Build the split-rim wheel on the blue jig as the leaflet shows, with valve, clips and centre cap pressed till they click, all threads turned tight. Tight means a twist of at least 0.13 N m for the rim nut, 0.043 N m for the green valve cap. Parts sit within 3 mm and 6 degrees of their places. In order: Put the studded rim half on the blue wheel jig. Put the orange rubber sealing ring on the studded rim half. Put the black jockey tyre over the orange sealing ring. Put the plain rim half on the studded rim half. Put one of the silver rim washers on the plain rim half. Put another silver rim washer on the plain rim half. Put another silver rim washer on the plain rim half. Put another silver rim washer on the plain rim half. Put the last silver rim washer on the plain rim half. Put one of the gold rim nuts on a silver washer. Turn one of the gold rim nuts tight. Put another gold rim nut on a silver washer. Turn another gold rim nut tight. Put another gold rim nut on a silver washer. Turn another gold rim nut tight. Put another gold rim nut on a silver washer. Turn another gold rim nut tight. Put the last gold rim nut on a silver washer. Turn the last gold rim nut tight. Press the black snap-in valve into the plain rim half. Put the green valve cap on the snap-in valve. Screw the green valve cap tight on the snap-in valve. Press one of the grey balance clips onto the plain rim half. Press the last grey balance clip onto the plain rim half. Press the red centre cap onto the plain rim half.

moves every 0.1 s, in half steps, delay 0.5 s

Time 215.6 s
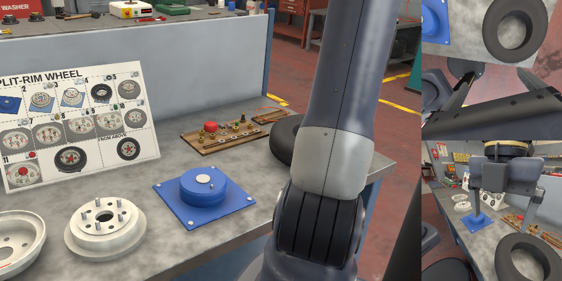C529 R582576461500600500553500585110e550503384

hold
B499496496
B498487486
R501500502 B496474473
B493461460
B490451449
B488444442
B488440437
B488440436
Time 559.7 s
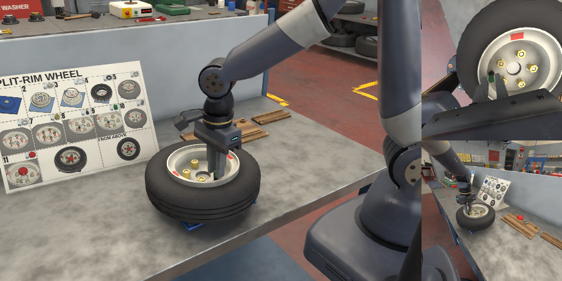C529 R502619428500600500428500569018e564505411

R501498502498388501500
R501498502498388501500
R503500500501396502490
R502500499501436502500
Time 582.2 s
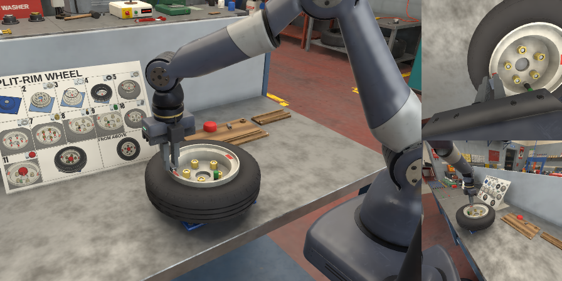C529 R475618432500600500585499553011e546516414

hold
R499498496
R500498493
R501498494
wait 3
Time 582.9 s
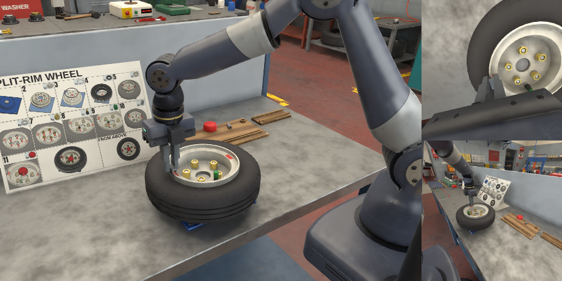C529 R475619432500600500585500553011e546516414

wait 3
R504500499
R504506499
R503510500
R500514500
R500514500
R502508499
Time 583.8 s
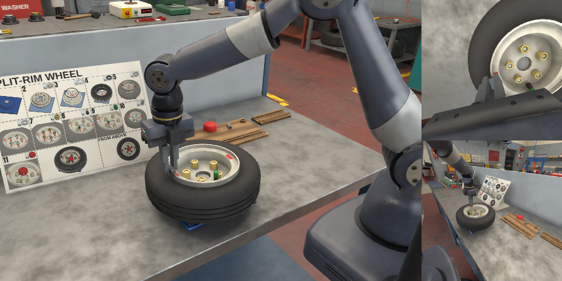C529 R475619431500600500585500553011e546516414

R502508499
hold
hold
R502504499
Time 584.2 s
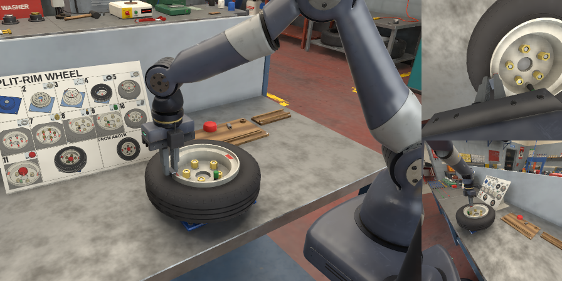C529 R475621431500600500585500553011e545517414

R502500499
R503496498
hold
hold
R502496499
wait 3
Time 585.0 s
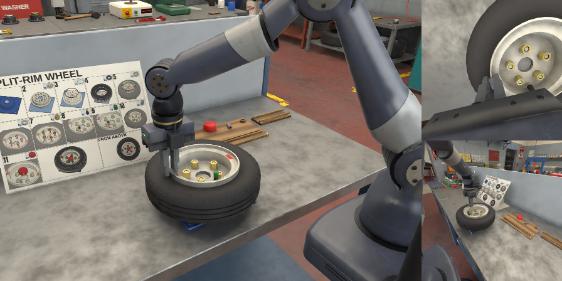C529 R475621430500600501585499553011e545517414

hold
hold
R502490499
R502484499
R500486497
hold
R501498502
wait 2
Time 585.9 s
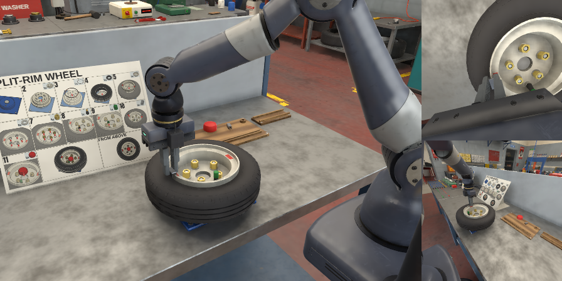C529 R475620430500600501585499553011e545516414

hold
hold
hold
hold
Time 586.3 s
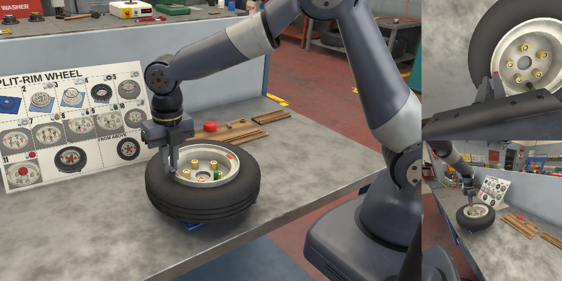C529 R475619430500600500585500553011e546516414

R504498502
R504498505
hold
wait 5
R502500499
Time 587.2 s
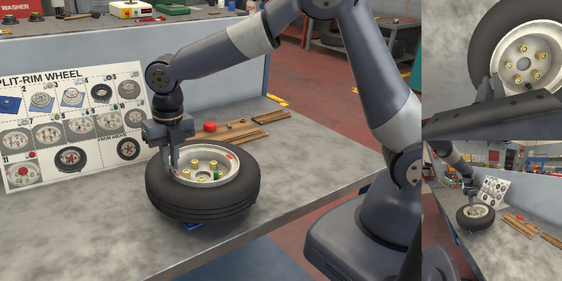C529 R475619431500600500585500553011e546516414

R499502498
R499508498
R502512499
R502518499
R502518499
R502514499
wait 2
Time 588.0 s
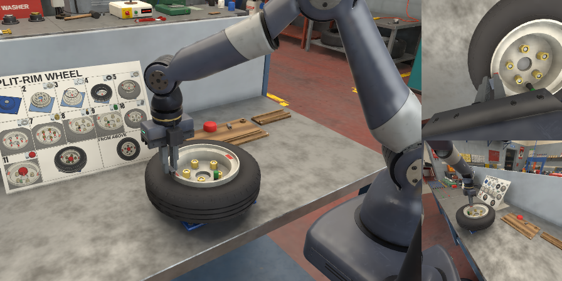C529 R475619431501600501585499553011e545516414

hold
R503506498
R503500498
R503498498
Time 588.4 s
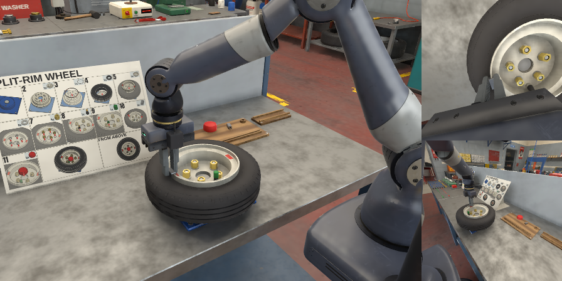C529 R475621431500600501585500553011e545517414

hold
R500496497
hold
hold
R502496499
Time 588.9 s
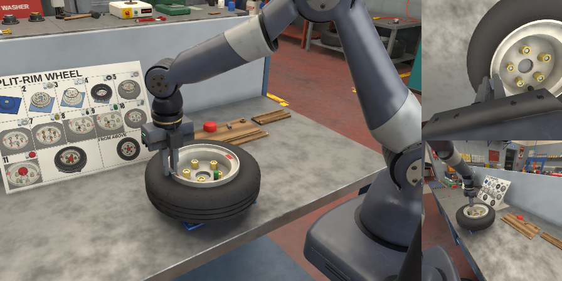C529 R475621431500600501585500553011e545517414

hold
hold
R502496499498500501515
R502496499497500500507
hold
R504498499500500500500
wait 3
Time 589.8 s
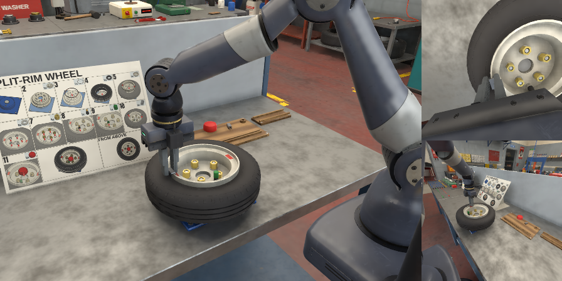C529 R474621431500600500585500553018e545517414

R502480503
R504462509
R515464534500504500500
R527476562500506500500
